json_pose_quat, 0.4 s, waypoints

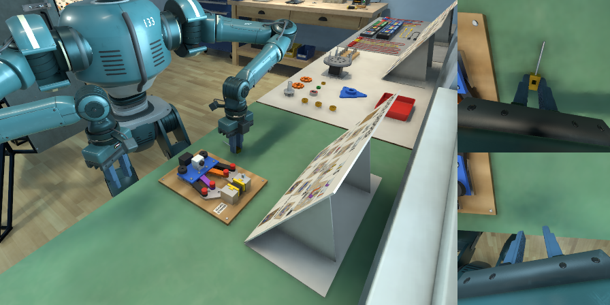R 318 -170 907, 0 0 -100, 53 -85 0, 33. L 329 196 836, 0 0 -100, -7 100 0, 17. Base. Camera 873 -245 1352, -63 48 -61, 62 79 -2
{"right": {"position": [0.318, -0.170, 0.907], "rotation": [0.002, -0.962, -0.274, 0.000], "gripper": 0.033}, "left": {"position": [0.329, 0.196, 0.836], "rotation": [0.002, 0.036, -0.999, -0.002], "gripper": 0.017}, "base": [0.000, 0.000, 0.000]}

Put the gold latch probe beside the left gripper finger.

{"right": {"position": [0.319, -0.170, 0.907]}, "left": {"position": [0.329, 0.196, 0.849], "gripper": 0.007}}
